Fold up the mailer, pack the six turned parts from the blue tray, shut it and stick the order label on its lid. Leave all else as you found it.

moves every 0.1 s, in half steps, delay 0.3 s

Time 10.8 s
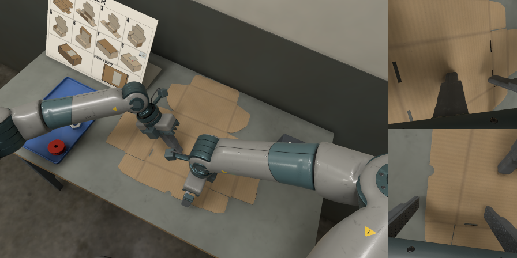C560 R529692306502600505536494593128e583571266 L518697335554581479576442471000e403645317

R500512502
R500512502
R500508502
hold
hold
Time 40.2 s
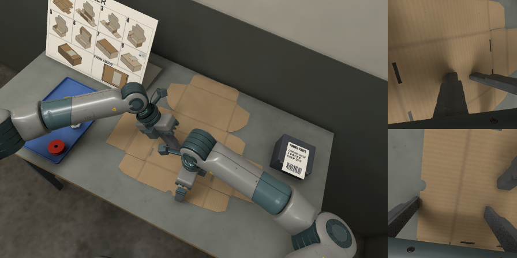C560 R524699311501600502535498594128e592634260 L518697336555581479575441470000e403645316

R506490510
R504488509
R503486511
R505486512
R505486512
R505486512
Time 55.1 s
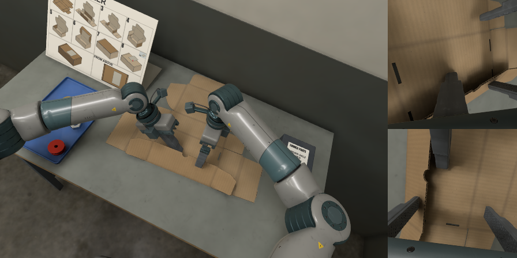C560 R539690337499600497534503594128e586627268 L518697336556580479575441470000e403645316

hold
hold
R502500499
R500490492507502498500
R496480483
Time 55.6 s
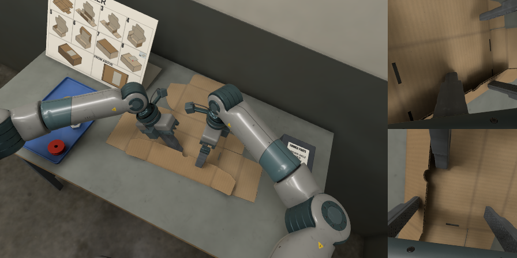C560 R539690337499600497534503594128e587627268 L518697336556581479575441470000e403645316

R491470471
R488466460
R483466452
R479470445
R480472441
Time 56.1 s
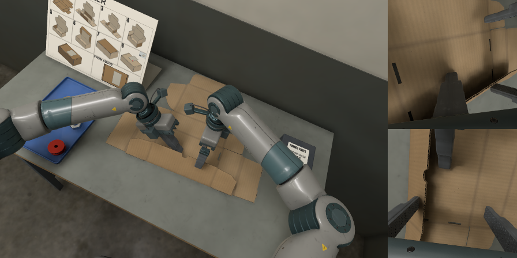C560 R538687334500600500535500594128e589626266 L518697336556581479575441471000e403645316

R488462451
R497450464
R501458480
R501474490
hold
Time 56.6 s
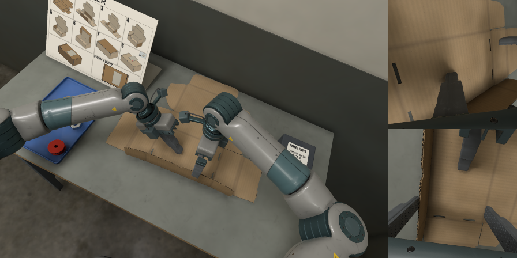C560 R535681324500600501535499594128e593623262 L518697336555581479575441471000e403645316

hold
hold
R500500500
L495534495
R505496505 L495532495
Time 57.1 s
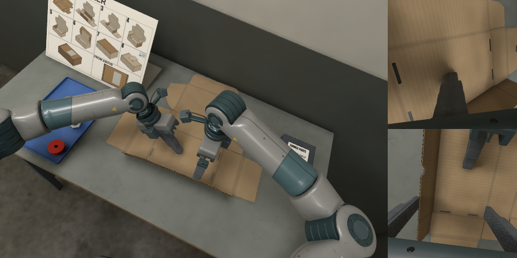C560 R535676322500600501535499594128e594622262 L518697336555581479575441471000e403645316

R509492513500502500500 L495528495
R515490520500506500500 L497526495
R520490526500508500500
R525492531500508500500 L496526493
R527492534500508500500 L496526491
R528494536500508500500 L495524488
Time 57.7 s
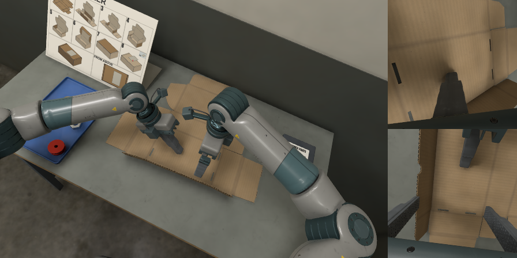C560 R538675325500600500537500593128e594621262 L518697336555581479575441471000e403645316

R528494534500508500500 L494524484
R528494534500510500500 L490524481
R525494533500510500500 L489524477
R522496535500508500500 L488524474
R520500534500508500500 L488524474
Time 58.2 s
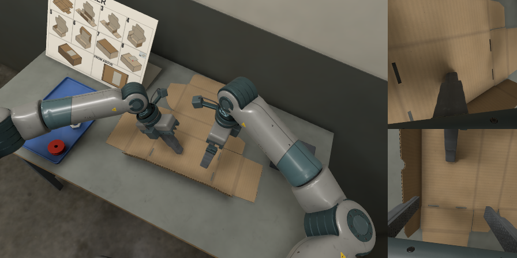C560 R543674332500600500542500591128e592620264 L518697336555581480575441470000e402645316

R520502534500508500500 L487526472
R522504535500508500500 L487526470
R524506535500508500500 L486524467
R525508533499508498500 L486524466
R523510533499508498500 L486526466
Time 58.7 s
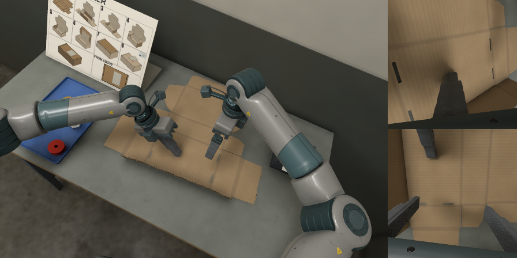C560 R548674339499600499547501588128e590619266 L517697333555581481575441470000e400645316

R521510532500508500500 L487526464
R523510533500508500500 L485526461
R525510531500508500500 L484526459
R523512531498508500500 L482526456
R521514532498508500500 L483526454
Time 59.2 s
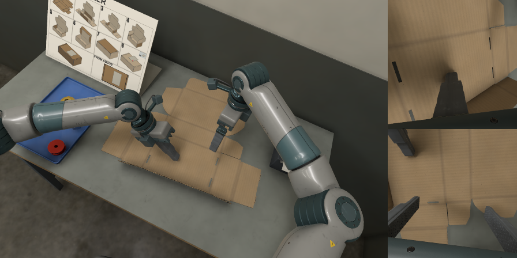C560 R552676345499600498552502585128e587619269 L515697329556581481575441470000e397646316

R521516532500508500500 L481526452
R521518532500508500500 L482526450
R521520532500508500500 L482528450
R521522532 L482528448
R517520529500506500500 L486528451
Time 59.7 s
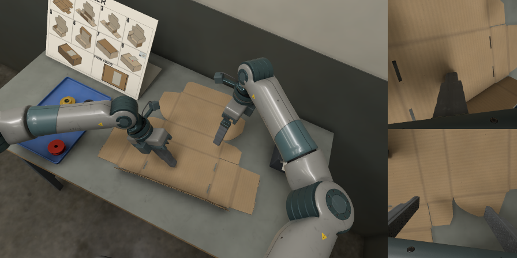C560 R557679352498600497557503582128e583619273 L513697322555581481575441470000e393647316

R513518524 L487526455497502505500
R509512515500504498500
L492526473
R500500502
hold
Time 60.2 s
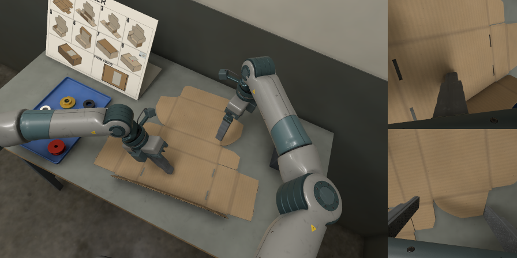C560 R560683357498600496560504580128e579620276 L511697316556581481575441470000e390649315

R498498500500500500500
hold
hold
R500500498 L494512484493494504500
R500502498 L489494487488488505500
R500506500 L486472490482478506500
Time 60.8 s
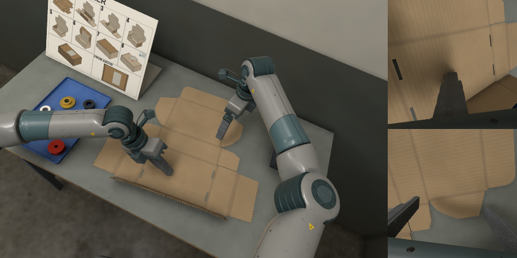C560 R560683358499600496560504580128e578620277 L511697316555581481575441470000e390649315

R498508500 L486452497478470507500
R498508501 L487442501474464504500
R498508501 L485448502474462504500
R498508501 L483468502470464503500
R500510502 L483482502468466502500
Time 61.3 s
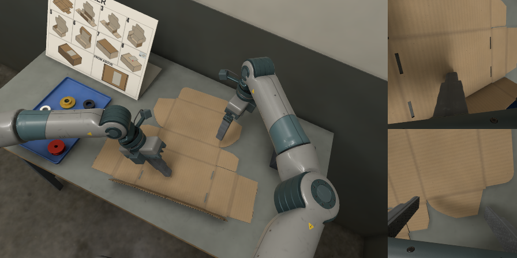C560 R561684358499600496560504580128e578620277 L509693315556581480579441485000e387647315

R500510502 L481492501467468500500
R500510502 L482496499467468500500
R498510501 L482498498467468500500
R497512503 L483496496465470499500
R497512503 L482498498465470499500
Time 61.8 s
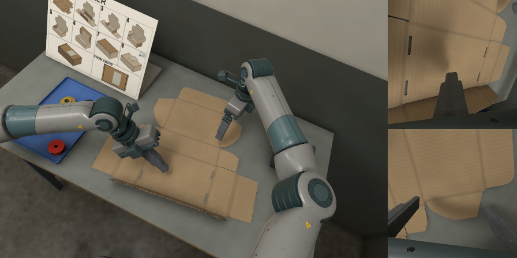C560 R561687359499600496560504580128e577621277 L506688316560577478580443517000e382648314

R499512504 L484498498465470499500
R497510503502500500500 L484498498467468500500
R497510503 L483500496467468502500
R498510501 L481500495467468502500
R498508501 L483498496467468500500
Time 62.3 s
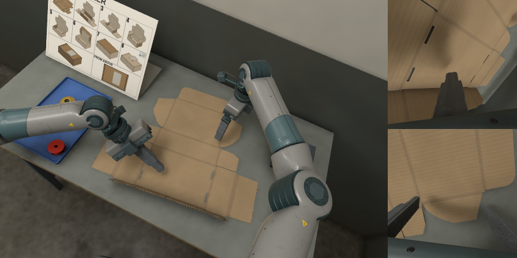C560 R560689360499600496560504580128e576622278 L503687315565571474573450546000e377652312

R500508502 L481498495465468499500
R500508502 L481498493465468499500
R498510501 L481498493465470499500
R497510503 L481498493467470500500
R497510503 L481500493467468500500
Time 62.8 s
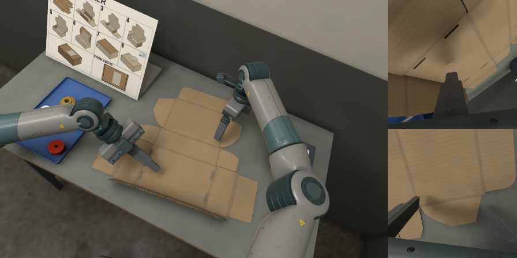C560 R560691361498600497560504580128e575623279 L499688315570566473561464571000e371656308

R497510503 L482502491465468499500
R497512503 L478516488465470499500
R497512503 L477530484465474499500
L480542482467478500500
R498506501 L483542485473482499500
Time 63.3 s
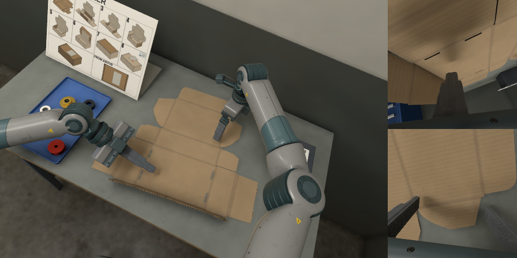C560 R560694362498600497560504580128e574624279 L496688314576559474543483589000e364660304

L490530491482488499500
hold
L497506495
hold
hold
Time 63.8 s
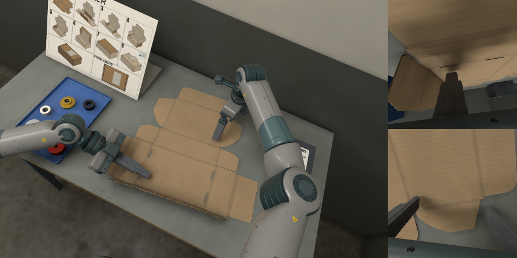C560 R560695363498600497560504580128e572625280 L493695311580554474531500595000e360665299

hold
hold
hold
R499498496
R500496494
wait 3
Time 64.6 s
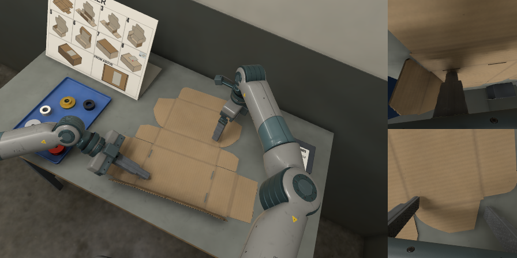C560 R560696363498600497560503580128e573625280 L493696311580554474531501595000e359665298

hold
L500504500
L500510500
L500514498
L499520498
L499526498
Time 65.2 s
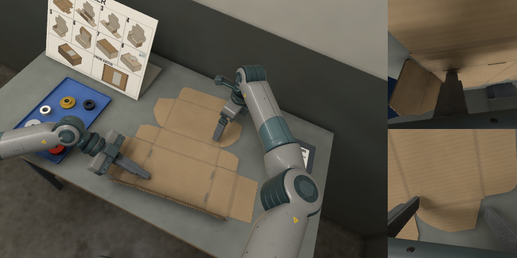C560 R560695362498600497560503580128e573625280 L493696311580554474531501595000e359665298

R500500500500500502500 L497528497
R500500500 L497530497
L497532497
hold
L497532495
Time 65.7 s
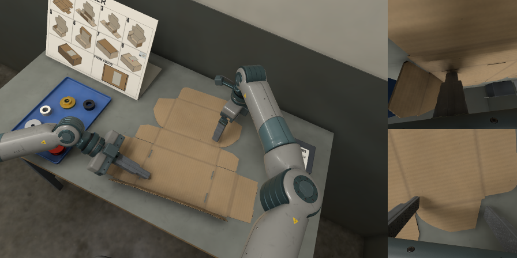C560 R560695362498600497560504580128e573625280 L493696311582552474531500595000e359666297

hold
hold
R497502497 L497534495
R495506497
R491510496
R490512498502498500500
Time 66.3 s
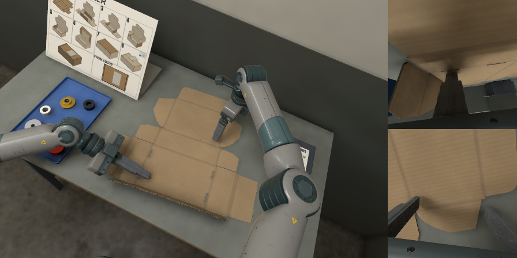C560 R560695362497600497560504580128e572625280 L493696311582551474530500595000e359667297

hold
hold
hold
hold
hold
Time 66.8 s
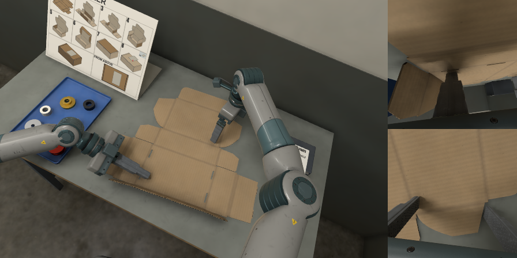C560 R558697362497600497560504580128e573626279 L493696311582550474530500595000e359667297

hold
R500500502
hold
hold
R500500500
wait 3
R500502500
R500504500499500498500
R498506500
hold
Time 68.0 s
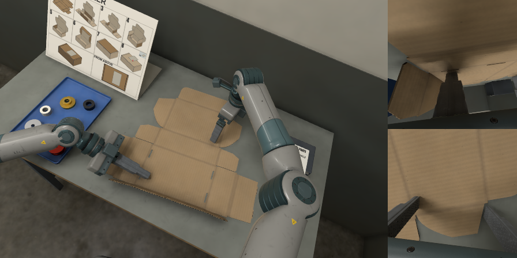C560 R558697362497600498560503580128e573626280 L493696311582550474530500595000e359667297

hold
R500504498
R500506498
R500506498500498500500
hold
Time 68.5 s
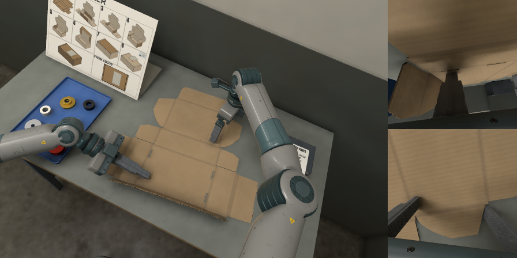C560 R558698362498600497560503580128e572627280 L493696311582550474530500595000e359667297

R500500500500500500500
hold
hold
hold
hold
hold
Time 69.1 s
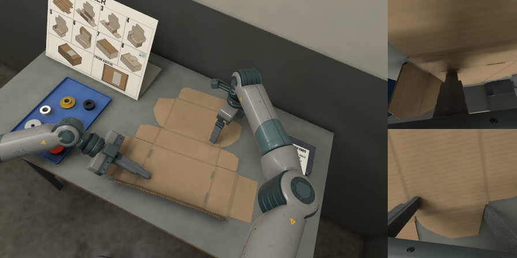C560 R558698362499600498560503580128e572627280 L493696311582550474530500595000e359667297

R500500498498500501500 L497536495
R501500496
R500500494
R498502493
hold
R497502495
hold
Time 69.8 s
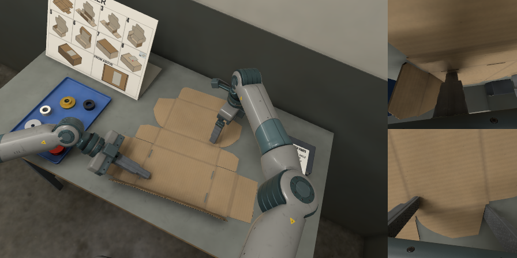C560 R558698361498600497559504580128e572627280 L493696312582550474530500595000e359667297

hold
hold
hold
hold
hold
hold
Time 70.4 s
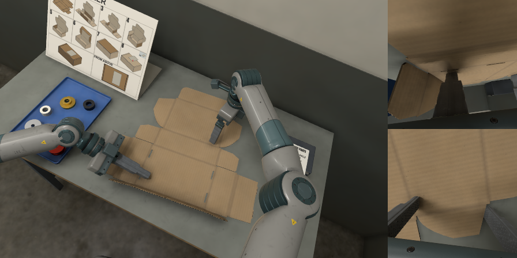C560 R558698361498600497560503580128e573627279 L493696312582550474530500595000e359667297

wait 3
R497500495
R497496495
R497492497
R497488497
R497484497
R497482497
R497478497
R497476497
R497472495
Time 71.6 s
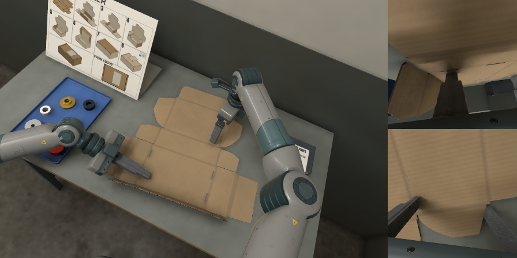C560 R558697361498600497560503580128e573626279 L493696312582550474530500595000e359667297

R497468495500498500500
R497466495
R497466495
R497464495498500500500
R498466493497500497500
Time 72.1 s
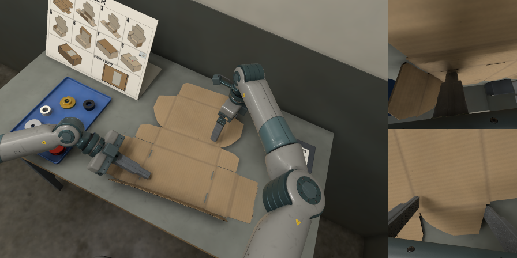C560 R558692361499600497560503580128e575623279 L493696312582550474530500595000e359667297

R498466493495500495500
R498468493494500492500
R498468491494500492500
R497468489494500492500
R495468486494500492500
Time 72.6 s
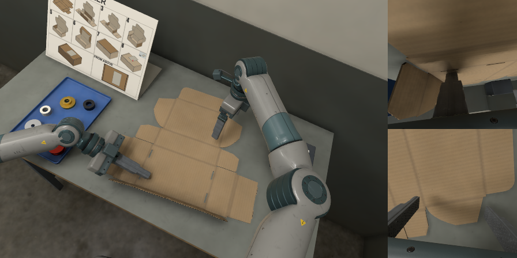C560 R557685360500600496559503580128e574620280 L493696312582550474530500595000e359667297

R493468486494500492500
R494468484494500492500
R494470484494500492500
R494472482494500492500
R494472482496500493500
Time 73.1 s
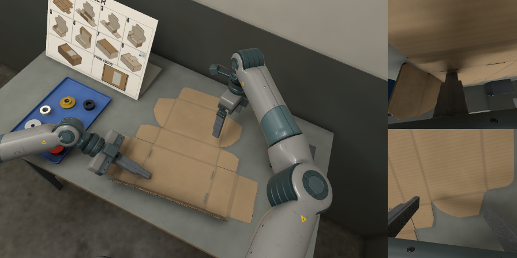C560 R556679357506599492560503580128e573616281 L493696312582550474530500595000e359667297

R492472482495500495500
R493472480495498495500
R497472479495492495500
R502474478497484497500
R506474477498478500500
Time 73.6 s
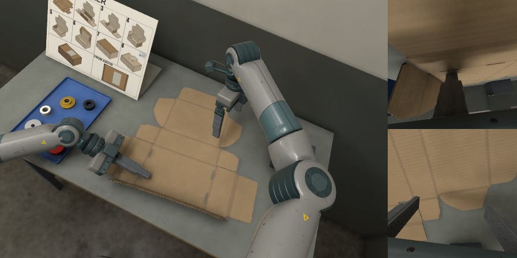C560 R555673354511599489560503580128e574613281 L493696312582550474530500595000e359667297

R508476475498476500500
R508478475500476500500
R505480479500476500500
R506486485
hold
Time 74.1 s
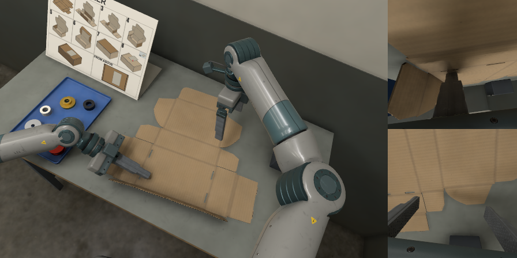C560 R556668349514598488550503587128e578611278 L493696312582550474530500595000e359667297

R501498496498496500500
hold
hold
hold
R503510513501504504500e492496506
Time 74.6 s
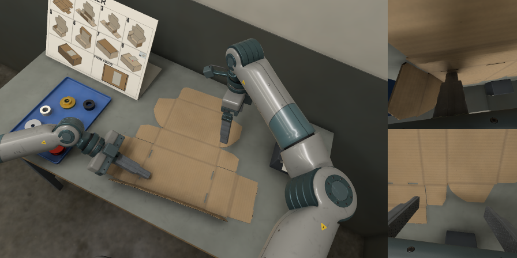C560 R556666347515598490542503591128e580610277 L493696312582550474530500595000e359667297

R506522526502508507500e489492510
R508538543506514510500 Le506502501
R508550551507518512500
R505558553511520515500
R504570549510520517500
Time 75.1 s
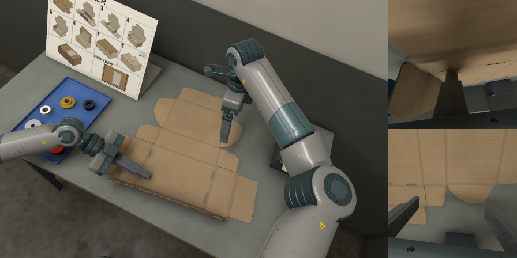C560 R557668349513599490544504590128e578609278 L493696312582550474530500595000e359668297

R504576542510520517500
R504580534509520515500
R502582523508516510500
R501582513
R500576508
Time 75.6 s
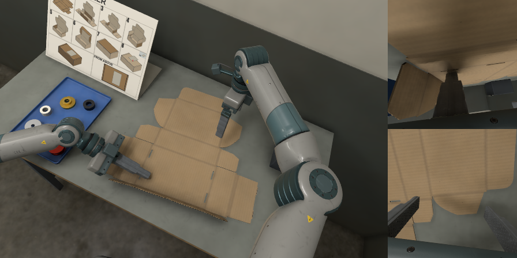C560 R558680359501600494555504583128e575615280 L493696312582550474530500595000e359667297

R501562504
R501542502
hold
R502510500
hold
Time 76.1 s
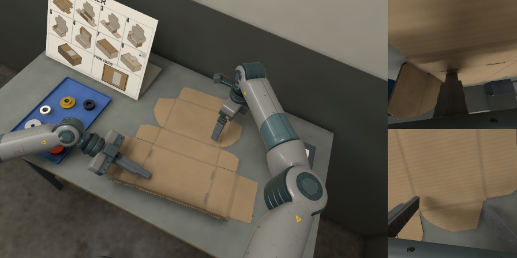C560 R558695362497600496559504580128e573622280 L493696312582550474530500595000e359667297

R500502500
hold
hold
R500502500
R500504500
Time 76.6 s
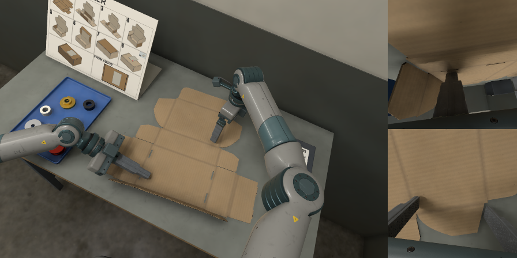C560 R558696362498600497559504580128e573623280 L493696312582550474530500595000e359667297

R500506500
R500508500
R498508501
R498508501
R500506502
R500506500
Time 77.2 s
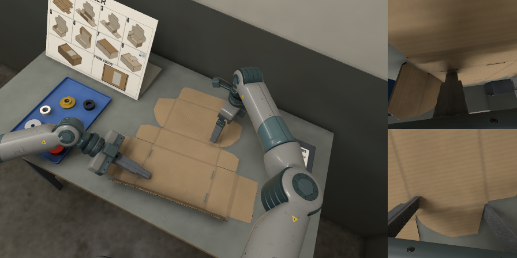C560 R558698362498600497559504580128e573624280 L493696312582550474530500595000e359667297

R500500500
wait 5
R500500498
R501500496
R500500494
R498500493
R498500493
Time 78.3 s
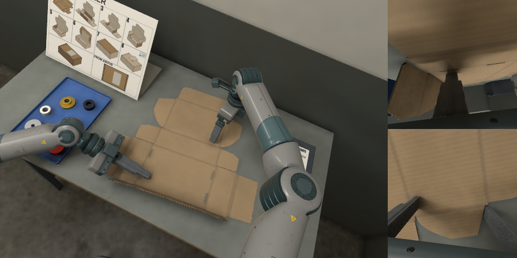C560 R558698362498600497559504580128e572624280 L493696312582550474530500595000e359667297

R497500495
R497502495
hold
R497500495
R497500495
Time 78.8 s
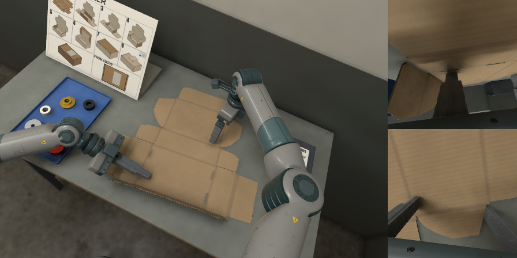C560 R558698361498600497559504580128e574624280 L493696312582550474530500595000e359667297

hold
hold
hold
hold
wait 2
R497500495
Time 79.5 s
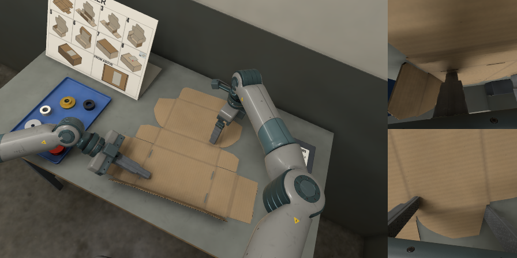C560 R558698361498600498560503580128e574624279 L493696312582550474530500595000e359667297

hold
hold
R495498495
R495496495
R495492495
R495492495
R495492495
R495494495
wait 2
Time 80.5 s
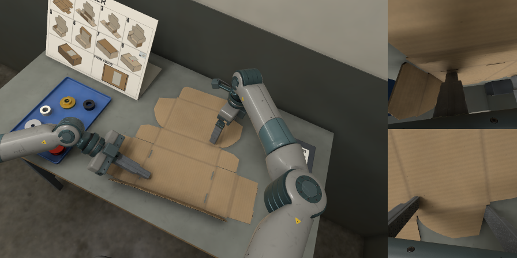C560 R558697361498600498560503580128e574624279 L493696312582550474530500595000e359667297

R495498495
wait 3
R495498495
R493494494
R493490494
R493488494498498501500
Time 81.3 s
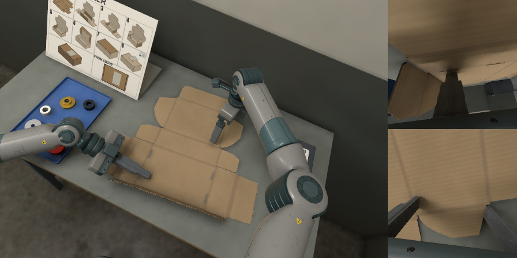C560 R558696361498600498560503580128e575623279 L493696312582550474530500595000e359667297

R493488494
R493488494
hold
hold
hold
